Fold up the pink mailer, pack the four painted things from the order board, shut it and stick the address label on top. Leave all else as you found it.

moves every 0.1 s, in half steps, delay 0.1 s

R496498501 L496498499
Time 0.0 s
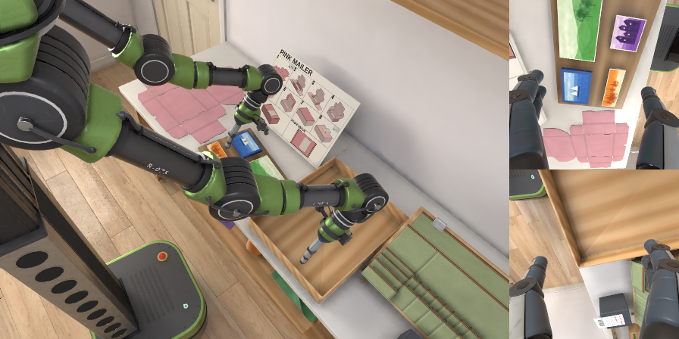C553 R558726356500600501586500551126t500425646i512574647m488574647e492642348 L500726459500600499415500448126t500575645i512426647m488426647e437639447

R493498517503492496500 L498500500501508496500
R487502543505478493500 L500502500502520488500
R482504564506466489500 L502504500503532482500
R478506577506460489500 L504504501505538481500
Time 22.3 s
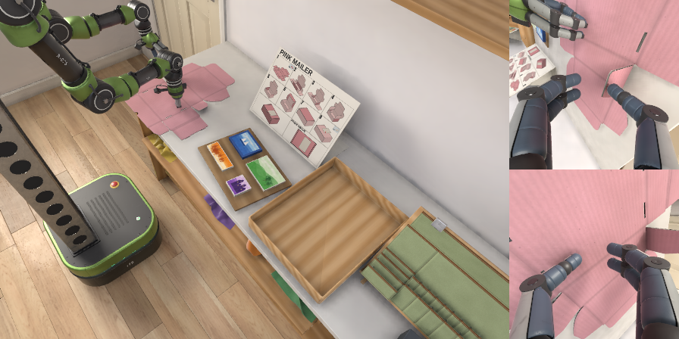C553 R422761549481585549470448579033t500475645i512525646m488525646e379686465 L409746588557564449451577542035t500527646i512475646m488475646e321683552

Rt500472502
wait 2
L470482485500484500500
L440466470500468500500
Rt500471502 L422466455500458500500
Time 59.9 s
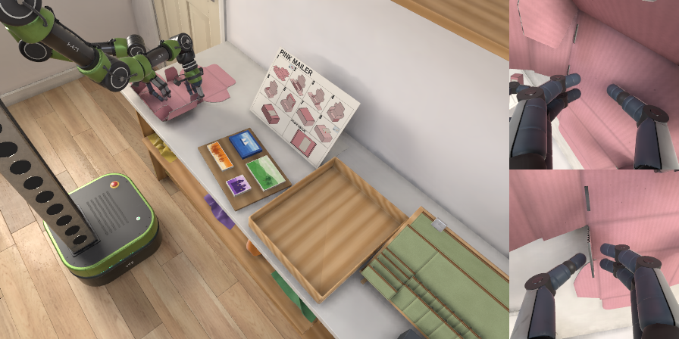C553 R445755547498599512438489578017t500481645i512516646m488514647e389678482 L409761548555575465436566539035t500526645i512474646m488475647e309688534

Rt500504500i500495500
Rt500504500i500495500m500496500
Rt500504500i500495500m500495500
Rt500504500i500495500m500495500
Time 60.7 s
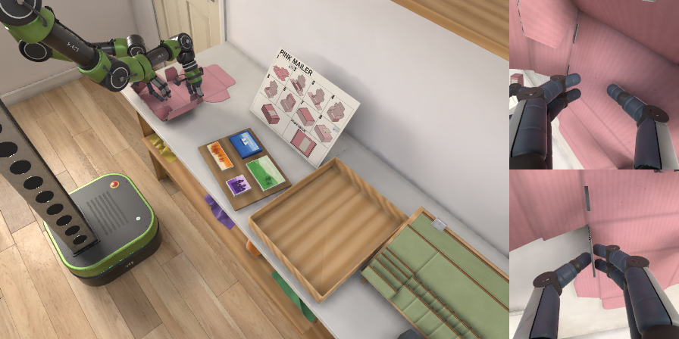C553 R445755547498599512438489578000t500489646i512506647m488506647e389678482 L409761548555575465436566539035t500526645i512474646m488475647e309688534

Rt500514493i500490494m500489494
R500500500
Rm500489495
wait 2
R493498495503500496500
R483494489505502493500
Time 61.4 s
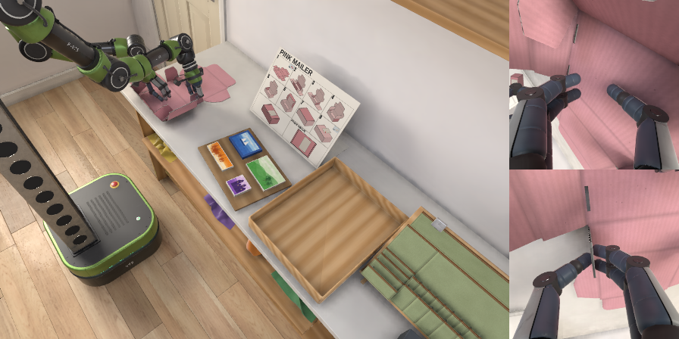C553 R445755546498599512438489578000t500490644i512505646m488505646e389678482 L409761548555576465436566539035t500526645i512474646m488475647e309689534

R471492481510502487500
R462490474513502484500
R453492466515500480500
R446498459516500478500
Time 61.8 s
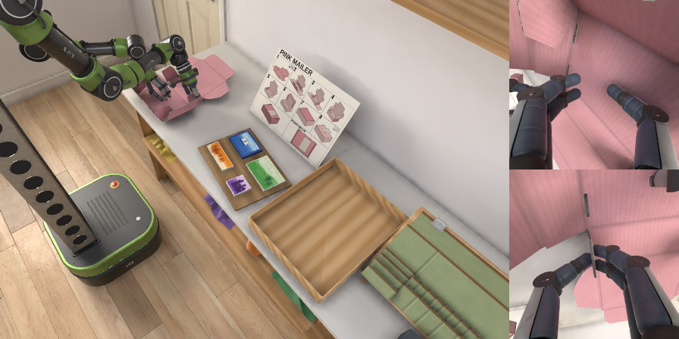C553 R442753544506598519438489578000t500490644i512505646m488505646e384682475 L409761548555576465436566539034t500526645i512474646m488475647e309689534

R444510457518500476500
R446518457518500478500
R453526462515500480500
R460530469513500484500
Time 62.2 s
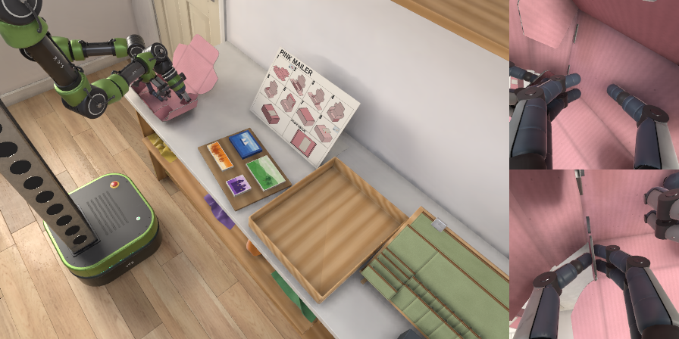C553 R434754538520594529437490577000t500490644i512505646m488505646e374688461 L409761548555575465436566539035t500526645i512474646m488475647e309688534

R469534477510500485500
R476534482510500489500
R486532488
R493528491 L494518499
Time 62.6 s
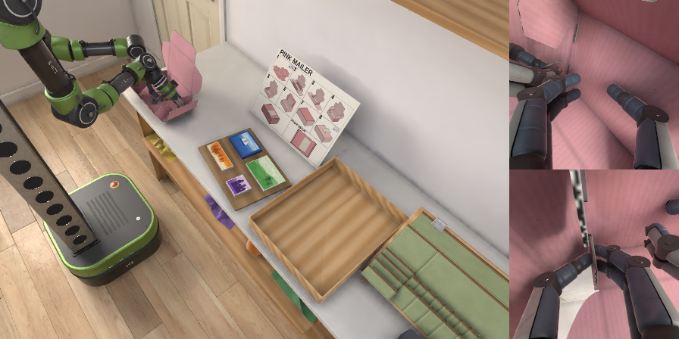C553 R429758535528589535436490576000t500491644i512506646m488505646e368689452 L409761548555575465436566540035t500526645i512474646m488475647e309688534

R499522496i500488495 L492502501
L490482502
Rt500510496m500488495 L487456508
L481432515498498502500t500522500
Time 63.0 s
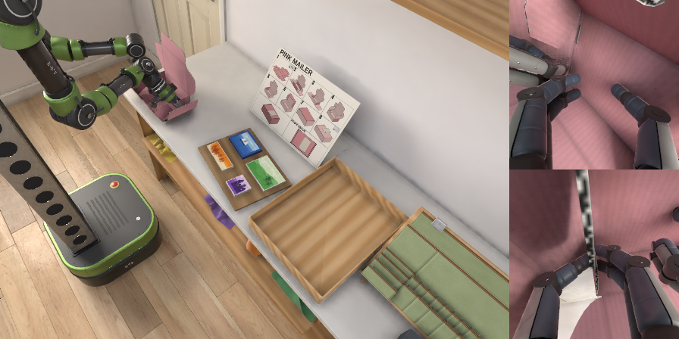C553 R429760534528589536436490576000t500492643i512506646m488506646e368689450 L408759548555575465436566540044t500536647i512474646m488475647e308689533

L473414530493496503500t500511499
L463408543487492506500t500485499
L458430550480486509500t500476499
L455456552474482512500t500478498
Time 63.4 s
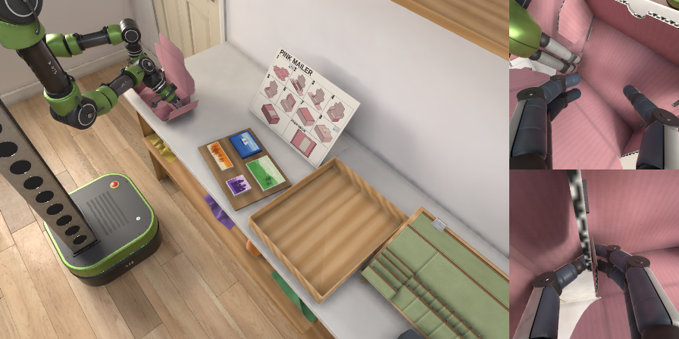C553 R429760535528589536436490576000t500492643i512506647m488505646e368689450 L404745553555575463433566535053t500545647i512474646m488475647e305689533

L457480552469478515500t500487498
L459494552467476517500
L459500552467476517500
L460502550467476515500t500499500
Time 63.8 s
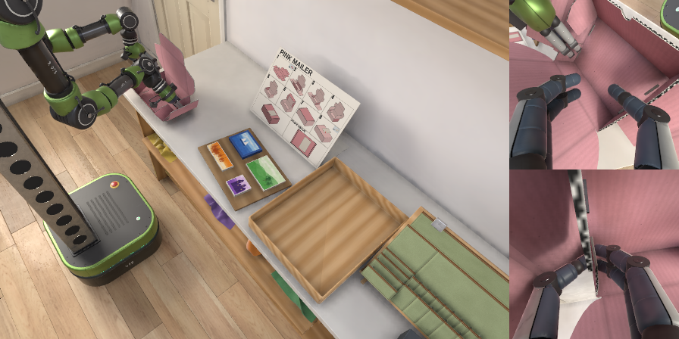C553 R429760535528589536436490576000t500492643i512506647m488505646e368689450 L396742562554573457424564514036t500527645i512474646m488475647e306689536

Rt500509497i500487494 L458504550468474511500
L458506550469472505500
L460512548469470501500
L465518545470468499500
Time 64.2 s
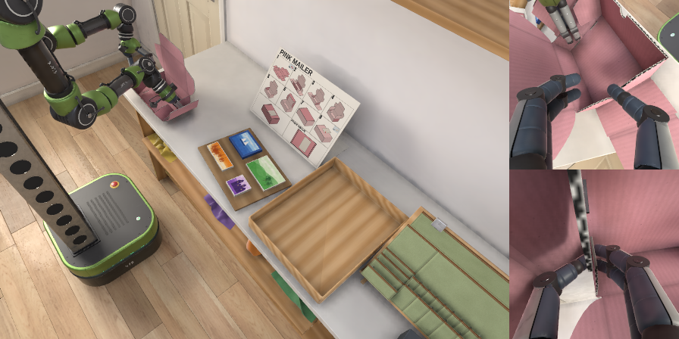C553 R429760535528589536436490576000t500491644i512506647m488505646e368689450 L390743570557567452421560491035t500527645i512474646m488475647e308688540

L472524538469468501500
L477530533469470503500
L482534525469472507500
L486536522466474509500
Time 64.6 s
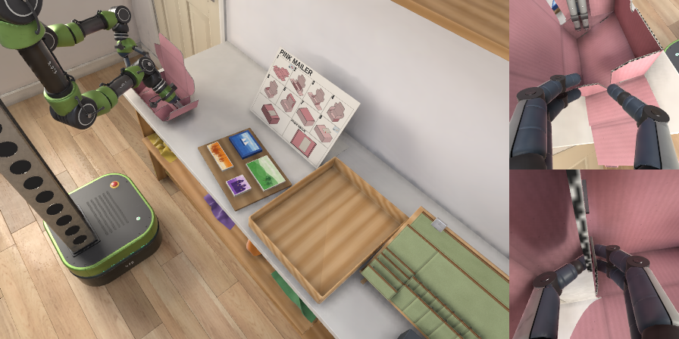C553 R429760535528589536436490576000t500491644i512506647m488505646e368689450 L385746576564560452424557469035t500527645i512474646m488475647e307688543

L491538519466478511500
L493540517466482513500
L496542514467488519500
L496544510466494525500
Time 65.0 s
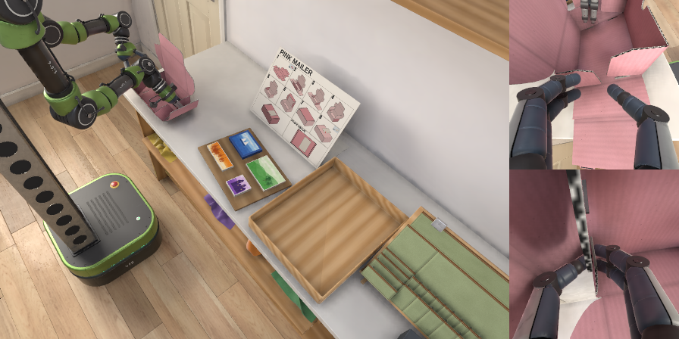C553 R429760535528589536436490576000t500491644i512506647m488505646e368689450 L383753580567553449427542447035t500527645i512474646m488475647e311686550

L499544508467498527500
L501542506471498528500
L500528502480500523500
Ri500487493
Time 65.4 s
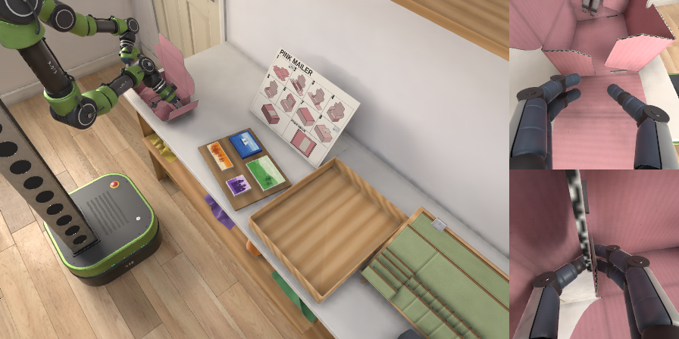C553 R429760535528589536436490576000t500491644i512506647m488505646e368689450 L383760581561552440423520439035t500527645i512474646m488475647e320679565

hold
L499500496500500502500
hold
L500500498
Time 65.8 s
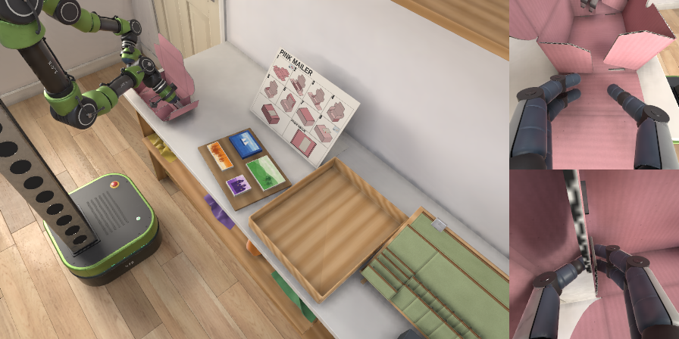C553 R429760535528589536436490576000t500491644i512506646m488505646e368689450 L383762581559553439422515439035t500527645i512474646m488475647e325675570

hold
hold
hold
Lt500502501i500498501m500498501
Lt500518503i500482503m500481503
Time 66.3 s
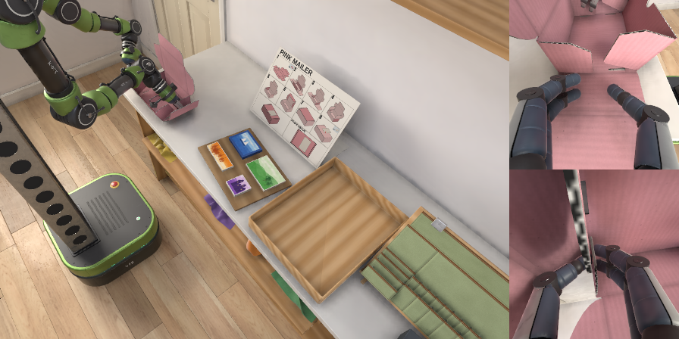C553 R429760535528589536436490576000t500491644i512506646m488505646e368689450 L383762581559553439422515439035t500527645i512474646m488475647e325674571

Lt500544499i500458500m500459499
Lt500563488i500440490m500439489
Lt500558479i500446484m500446484
Lt500537481i500463482m500463483
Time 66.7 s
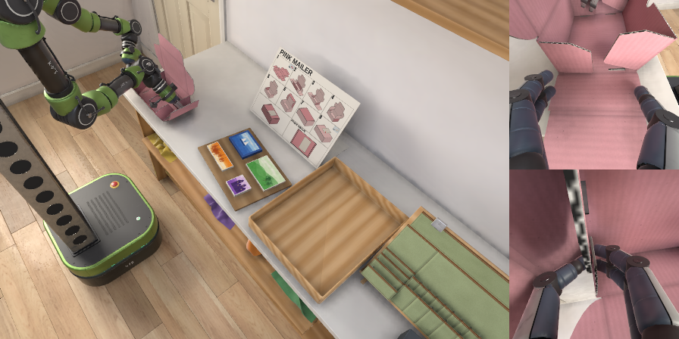C553 R429760535528589536436490576000t500491644i512506646m488505646e368689450 L383762581559553439422515439126t500577643i512427646m488428645e325674571

Lt500517487i500479486m500479486
hold
hold
L519502471t500504497m500496497
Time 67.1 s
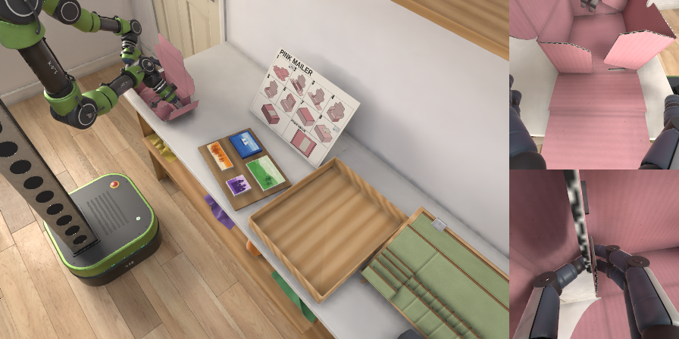C553 R429760535528589536436490576000t500491644i512506646m488505646e368689450 L383762581559553439422515439126t500599630i512400630m488402631e325674571

L537506447500498500500
L547506432t500504497
Rt500509497i500486493 L546500438
L536498449
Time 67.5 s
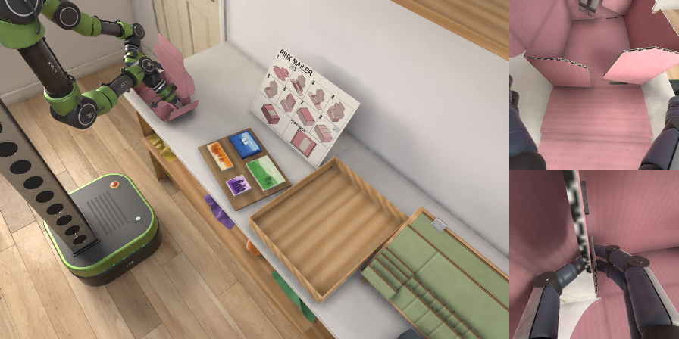C553 R429760535528589536436490576000t500491644i512506646m488505646e368689450 L389763573559553439423515439126t500603627i512399630m488400630e325677566

L528498464
L516500478
hold
hold
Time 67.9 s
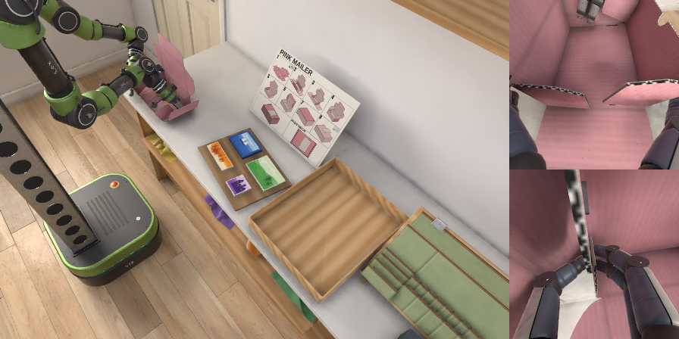C553 R429760535528589536436490576000t500491644i512505646m488505646e368689450 L393763568559553439423515438126t500603627i512399630m488399630e326678562

hold
Li500498498
Li500497498
L498498498
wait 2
L500498498
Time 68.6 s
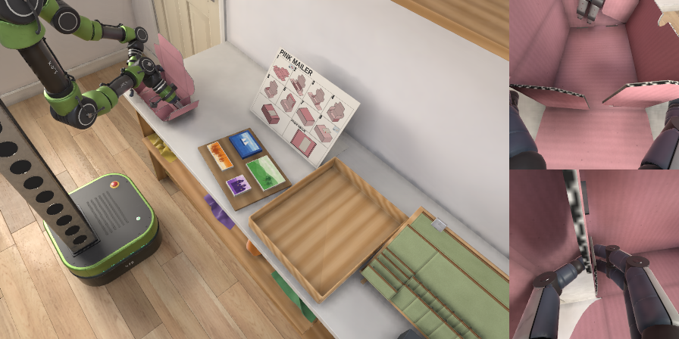C553 R429760535528589536436490576000t500491644i512505646m488505646e368689450 L393763567559553439423515438126t500603627i512396627m488399630e326678562

hold
Li500501500
Li500501501
Lt500495504i500506504m500505503
Lt500487510i500514509m500513509
Lt500487509m500513508
Lt500489507i500498498m500512507
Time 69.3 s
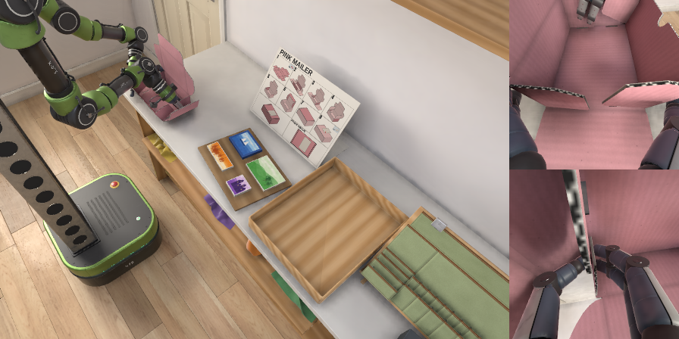C553 R429760535528589536436490576000t500491644i512505646m488505646e368689450 L393762567559553439423515438126t500599630i512402631m488404633e326678561

Lt500505496m500509506
Lm500512508
L500498498m500511507
Lt500495503i500498500m500498498
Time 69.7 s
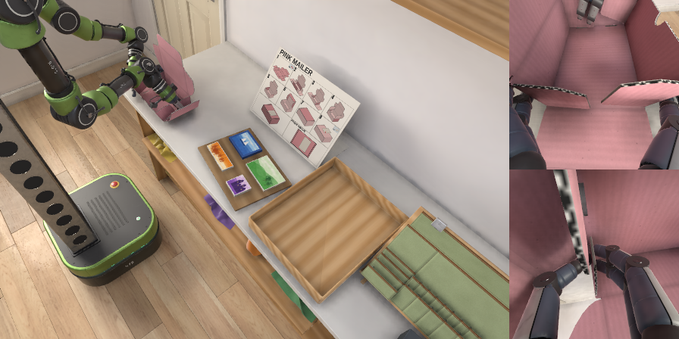C553 R429760535528589536436490576000t500490644i512505646m488505646e368689450 L393762567559553439423515438126t500596632i512402632m488416641e326678562

Lt500490506i500502501m500498497
Lt500486508i500506504m500500498
Lt500488507i500507505m500504501
Lt500489506i500506504m500505502
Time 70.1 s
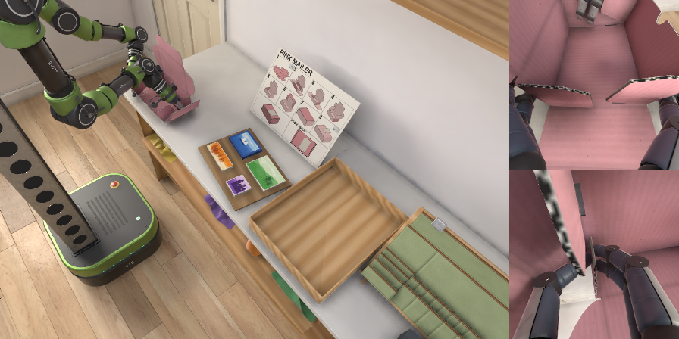C553 R429760535528589536436490576000t500490644i512505646m488504646e368689450 L393763567559553439423515438126t500592634i512404633m488419641e326678561

Ri500486492m500490495 L504502499m500504502
L506506499m500504502
L504510499m500505503
Lt500491505i500505502m500506503
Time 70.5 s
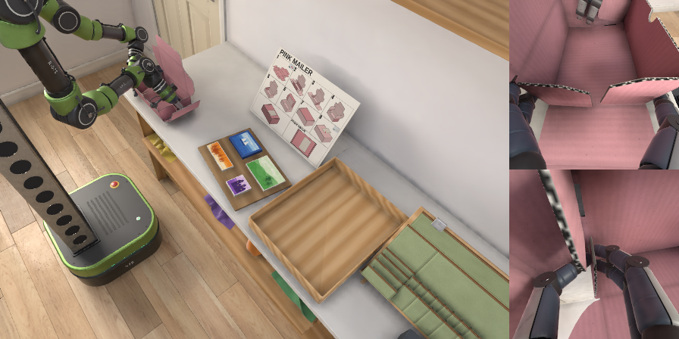C553 R429760535528589536436490576000t500490644i512505646m488504646e368689450 L393762567559553439422515439126t500587637i512409636m488421642e327678562

L502506498m500506503
Lm500507503
Lm500507503
Lm500507503
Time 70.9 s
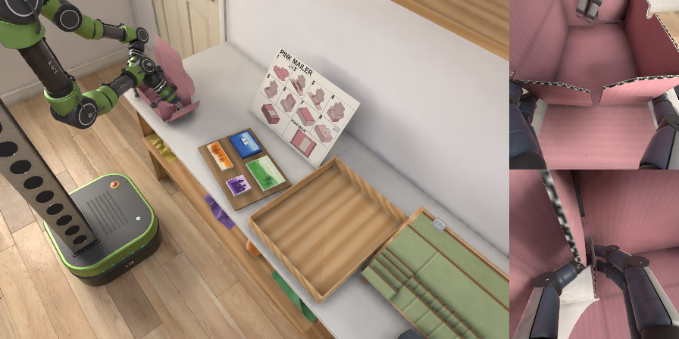C553 R429760535528589536436490576000t500490644i512505646m488504646e368689450 L393764568559553439422515439126t500585638i512412638m488422643e328677563

hold
hold
Rt500508497i500489494m500493497
Rt500503499i500496498m500498499
Rt500499500i500501500m500501500
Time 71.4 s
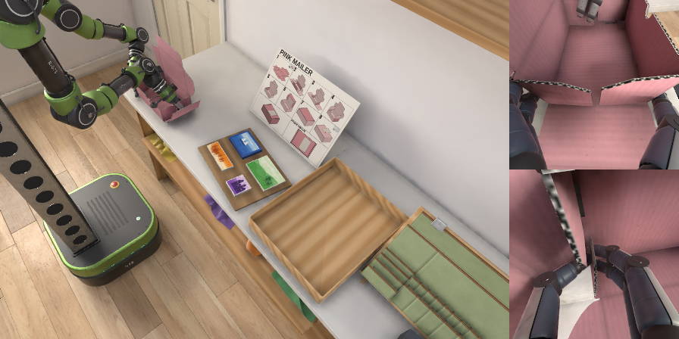C553 R429760535528589536436490576000t500490644i512506646m488504646e368689450 L393764568559553439422515439126t500585638i512413638m488422643e328677563

Rt500498500i500502500m500502500 Li500502501
Rt500497500i500503500m500503500
Rt500496500i500504500m500504500 Lt500493504
Rt500488500i500512500m500513500
Rt500490501 Lm500507503
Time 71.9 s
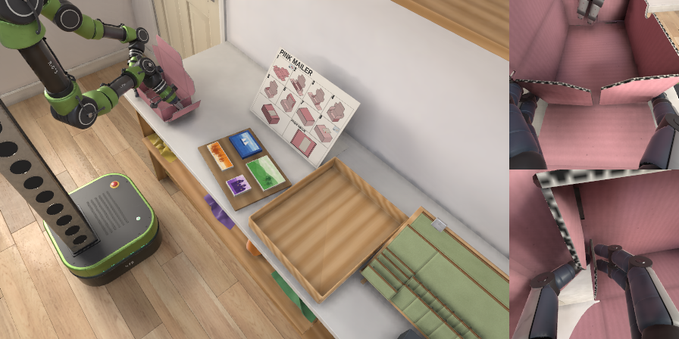C553 R429761535528589535436490576004t500487645i512509646m488507646e368689451 L393764568559553439423515438126t500585639i512413638m488422643e328677563

Rt500495501m500510501 L499502496
Li500503502m500508504
R498496498
R498480498
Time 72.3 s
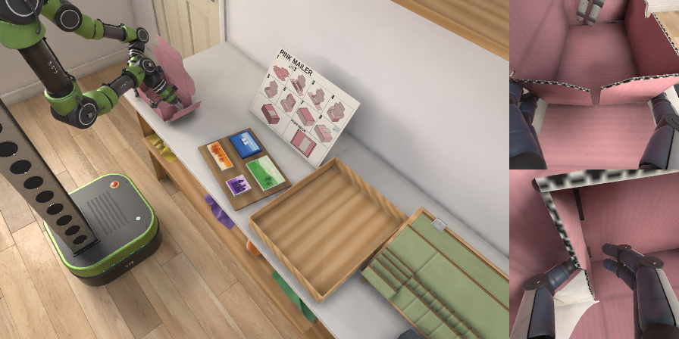C553 R429761535528589535436490576024t500478646i512519646m488519646e368689451 L393764568559553439423515438126t500585639i512413638m488422643e328677563

R499462496 Lt500493504i500503502m500509504
R497436491 Li500504502
R498418488499498504500 Lm500510504
R499416484501496516500 Lt500492504i500505502
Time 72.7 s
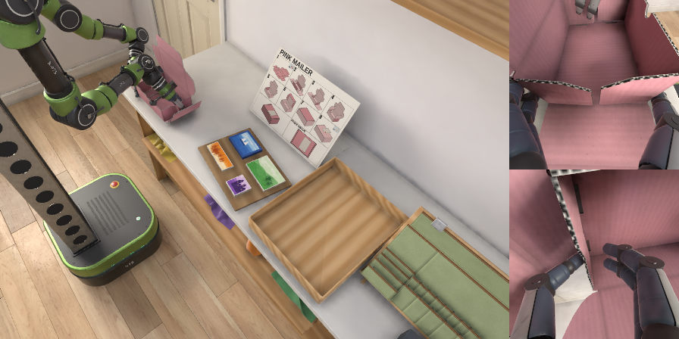C553 R429756534528589535436490576024t500479646i512520647m488520647e367689449 L393764568559553439423515438126t500585639i512414639m488422644e328677563

R503424482502494529500
R506438477502494539500
R506446477503492543500
R506452477503492545500
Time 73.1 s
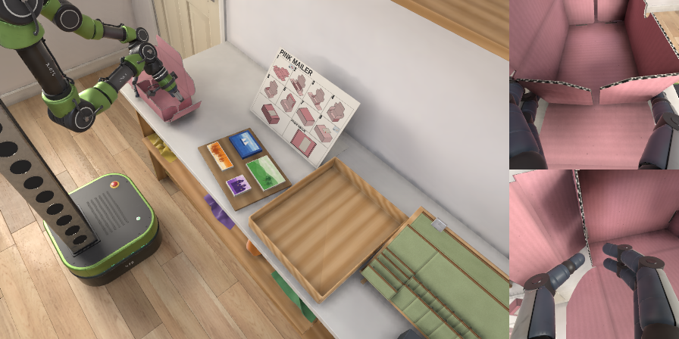C553 R429743531515592536436481574024t500479646i512520647m488520647e367690448 L393764568559553439423515438126t500585639i512416639m488422644e328677563

R507454479503490545500
R508456477505490545500
R512458474507490546500
R517462466511492544500
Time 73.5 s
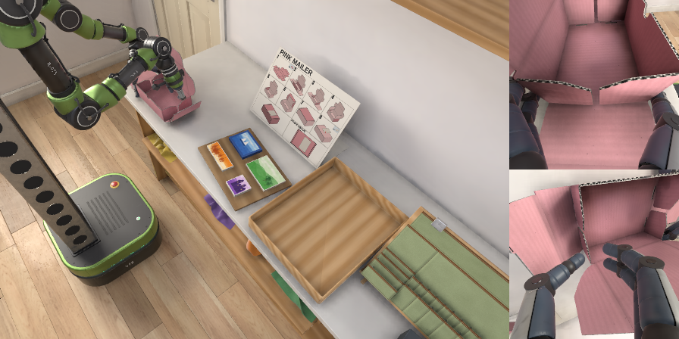C553 R429736528489592539439463571024t500479646i512520647m488520647e371689451 L394764568559553439423515438126t500585639i512416639m488423644e328677563

R522468461516492541500
R529476454522494538500
R537484447527496535500
R544494436532498531500 Lm500511504
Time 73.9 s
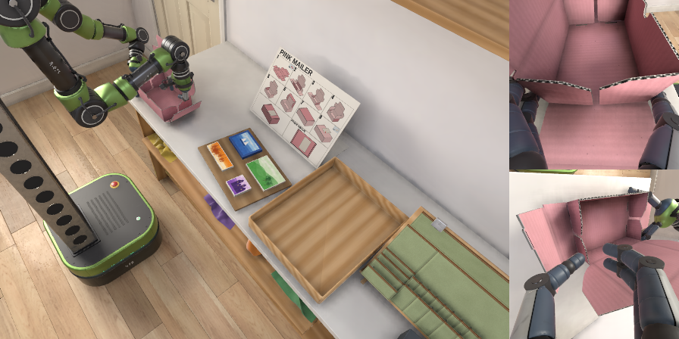C553 R432730522466583545448444564024t500479646i512520647m488520647e376689453 L394764568559553439423515438126t500585639i512416639m488423644e328677563

R552510429532500527500
R556538424525500520500
R556564426516500513500
R541582446513500510500
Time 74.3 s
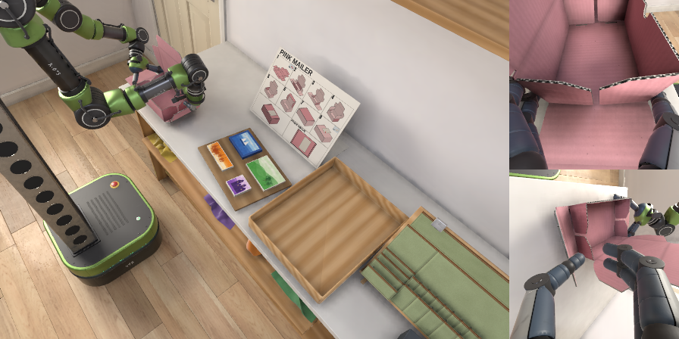C553 R439730513453568556457427553024t500479646i512520647m488520647e381688451 L394764568559553439423515438126t500585639i512416639m488423644e328677563

R521588471513500510500
R502578498513502510500
R490560513509502507500
R488536514505502505500
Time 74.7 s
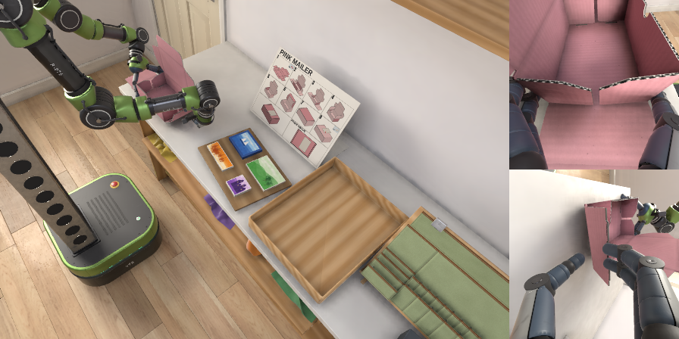C553 R445744506448558562464419546024t500479646i512520647m488520647e386687451 L394764568559553439423515438126t500585639i512416639m488423644e328677563

hold
Li500504502
hold
hold
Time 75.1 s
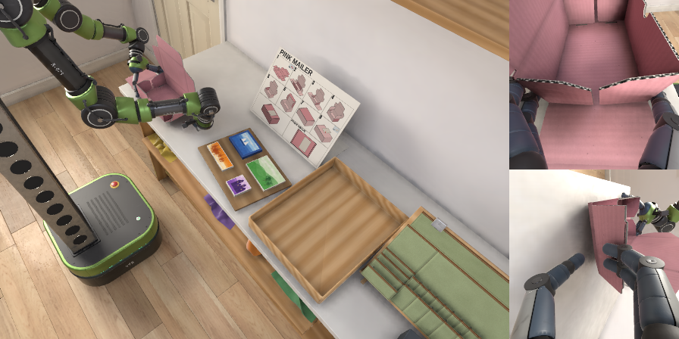C553 R444749508447555564466417544024t500479646i512520646m488520647e386687451 L394764568559553439423515438126t500585639i512416639m488423644e328677563

hold
hold
hold
R496498497
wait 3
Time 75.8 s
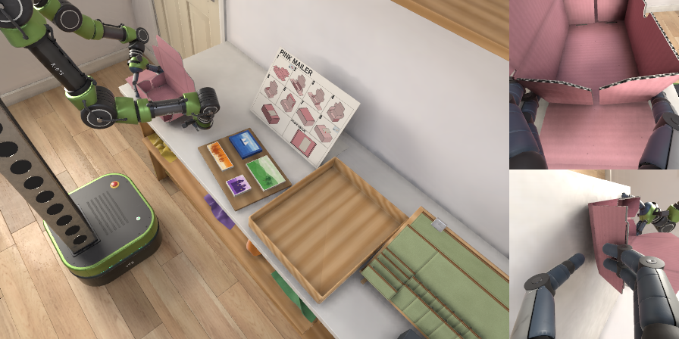C553 R444749507447556564466417544024t500479646i512520646m488520647e386687451 L394764568559553439423515438126t500585639i512416639m488423644e328677563

R500504516500496500500t500496500i500504500m500504500
R497506532500494498500t500495500i500506500m500506500
R480492550499494496500
R461476557495496495500 Li500505503m500511504
